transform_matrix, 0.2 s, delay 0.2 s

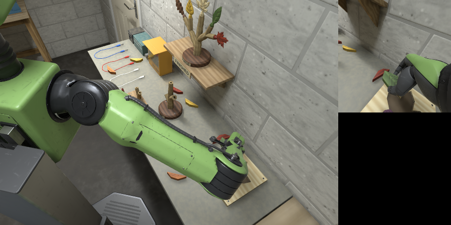R 338 -559 127, 24 18 -95, 83 -54 11, 21, tips 15 21 124, 15 70 125, 6 45 63, -10 43 56. Base. Camera -231 -404 986, 63 13 -77, 20 -98 0
matrix: 0.496 0.835 0.239 0.338 0.823 -0.540 0.179 -0.559 0.278 0.108 -0.954 0.127; gripper: 0.021; thumb: 0.015 0.021 0.124; index: 0.015 0.070 0.125; middle: 0.006 0.045 0.063; ring: -0.010 0.043 0.056
base: 0.000 0.000 0.000

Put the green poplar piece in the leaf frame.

matrix: 0.531 0.814 0.235 0.265 0.769 -0.579 0.270 -0.594 0.356 0.038 -0.934 0.099; gripper: 0.006; thumb: 0.016 0.033 0.122; index: 0.017 0.060 0.123; ring: -0.010 0.043 0.055
